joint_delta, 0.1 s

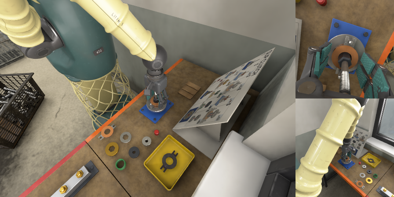R joints 142 1 31 117 -36 -35 -36, 601 22 78, 0 0 -100, -100 -3 0, 67. Torso joints 609. Base. Camera 874 -261 588, -47 40 -79, 71 70 -7

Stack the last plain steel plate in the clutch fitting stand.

R502501502500501498500500
